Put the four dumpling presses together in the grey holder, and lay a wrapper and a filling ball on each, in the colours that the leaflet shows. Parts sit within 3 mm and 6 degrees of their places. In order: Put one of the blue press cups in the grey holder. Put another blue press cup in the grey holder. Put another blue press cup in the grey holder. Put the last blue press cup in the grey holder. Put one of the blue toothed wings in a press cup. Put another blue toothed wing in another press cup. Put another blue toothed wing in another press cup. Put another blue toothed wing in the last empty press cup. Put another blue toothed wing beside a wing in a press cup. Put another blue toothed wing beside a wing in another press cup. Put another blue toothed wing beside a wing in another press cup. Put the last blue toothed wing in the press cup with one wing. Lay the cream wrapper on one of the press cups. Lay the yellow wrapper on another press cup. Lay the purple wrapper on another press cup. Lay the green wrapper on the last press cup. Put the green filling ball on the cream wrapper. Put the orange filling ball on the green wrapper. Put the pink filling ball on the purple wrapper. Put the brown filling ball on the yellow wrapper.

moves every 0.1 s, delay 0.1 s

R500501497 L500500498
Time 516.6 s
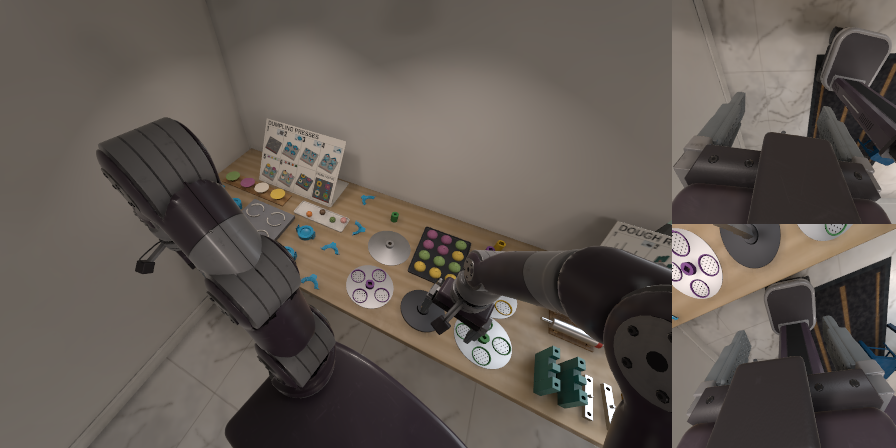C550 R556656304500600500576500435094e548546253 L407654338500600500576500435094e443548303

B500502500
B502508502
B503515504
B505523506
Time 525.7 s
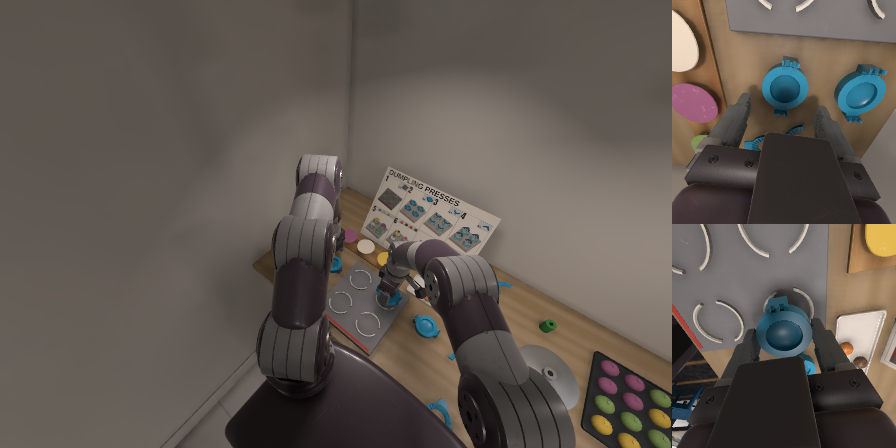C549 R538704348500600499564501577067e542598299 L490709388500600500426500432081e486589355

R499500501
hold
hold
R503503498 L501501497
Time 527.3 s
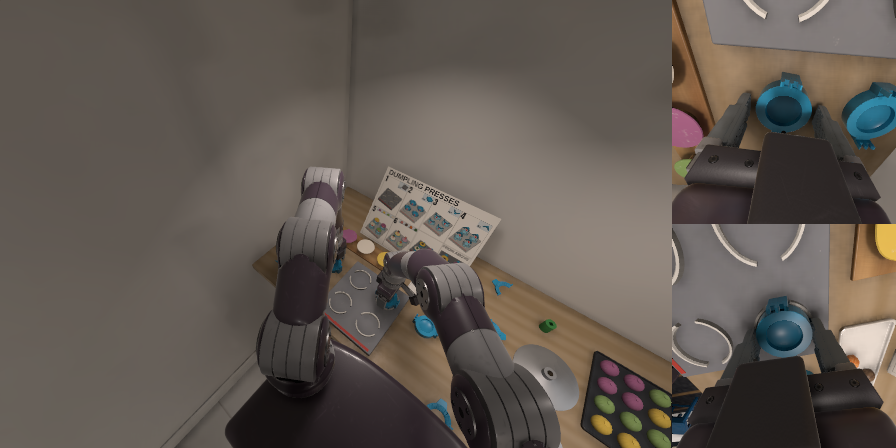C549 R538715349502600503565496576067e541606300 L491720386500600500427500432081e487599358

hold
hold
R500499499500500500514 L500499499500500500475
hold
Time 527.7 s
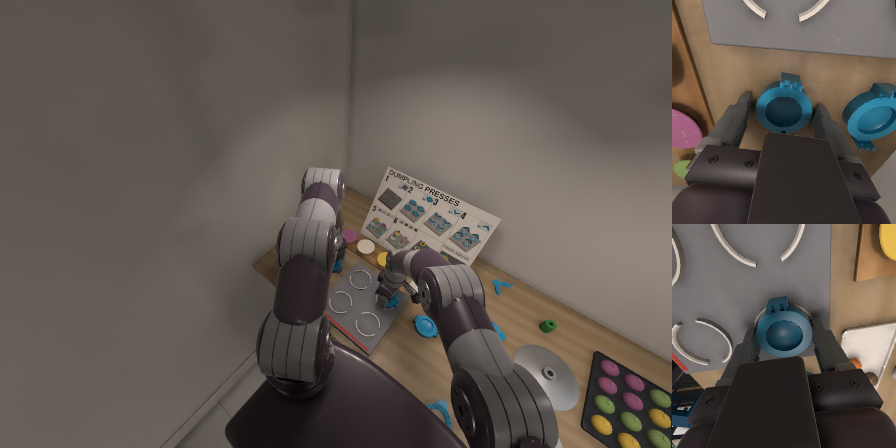C549 R538715349500600500565500576067e542607301 L491721387500600500427500432081e488599358

hold
hold
R500498498 L500497498
R500490498 L500489498
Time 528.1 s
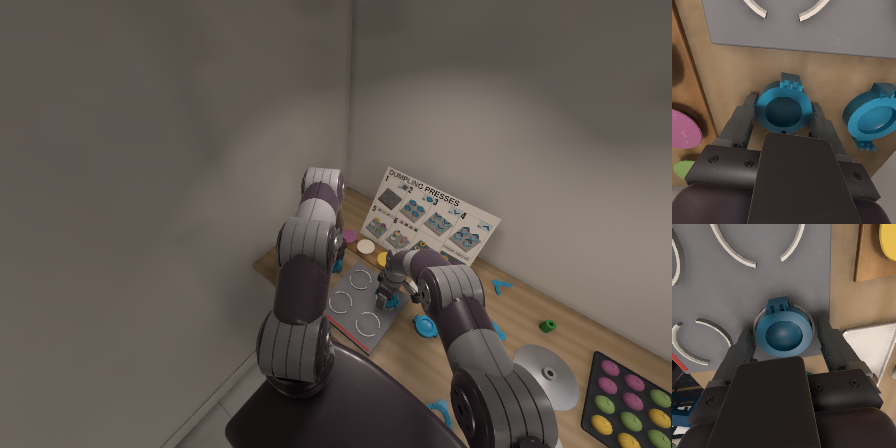C549 R538715349500600500565500576081e542607300 L491721387500600500427500432067e488599358

R501481498 L500479498
R504475495 L502469497
R510474490 L506464493
R521482483 L517470487500498500500
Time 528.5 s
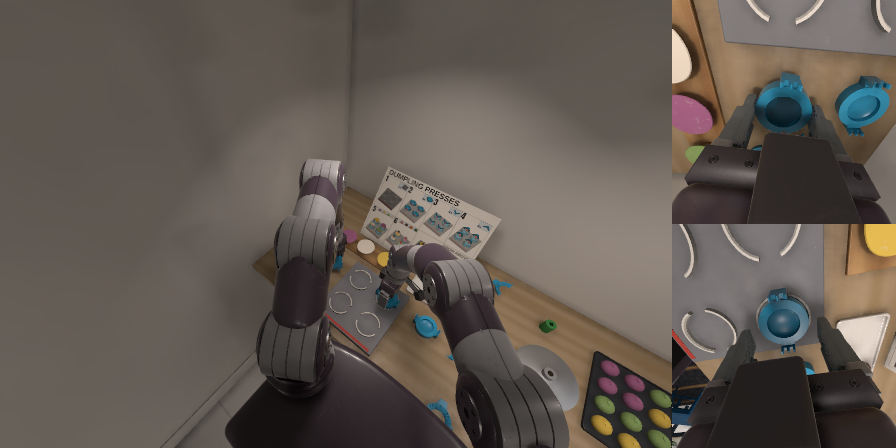C549 R539707348500600501565500576081e543601299 L492711386500600501427500432067e488592356

R531492476 L528481479499496500500
R540499469 L537491472499496500500
R545500467 L541496467499495500500
R543503467 L540497467500495499500
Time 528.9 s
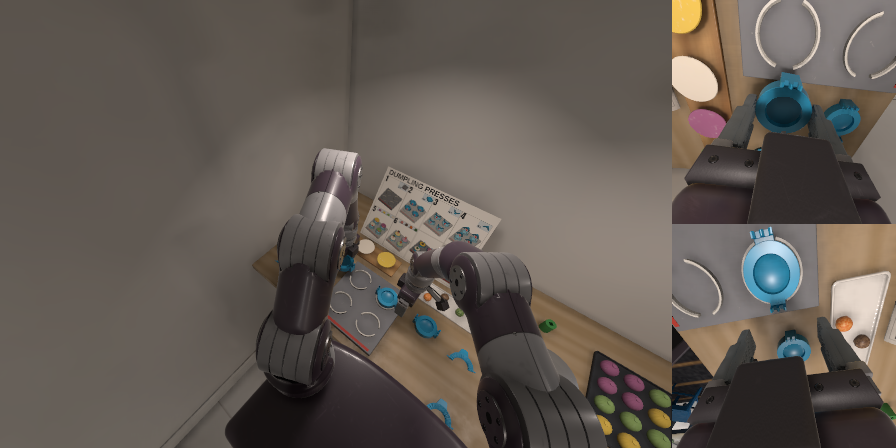C549 R553704338499600501565500576081e550592297 L504704377500600500430500428067e495583350

R537506470 L535498471500496499500
R525510479 L524500480499497499500
R514512488 L513502488
R506508495 L505502494500499500500
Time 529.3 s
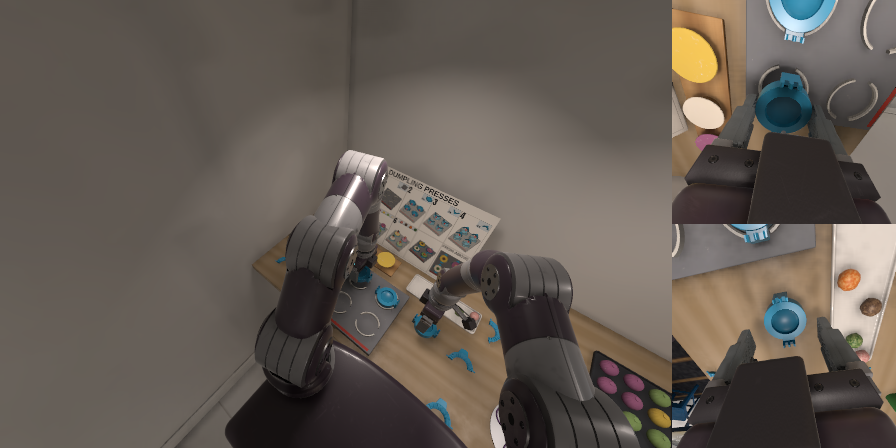C549 R566708328499600501565500576081e560589294 L516704368500600500435500424067e505581345

hold
R500500498
hold
hold
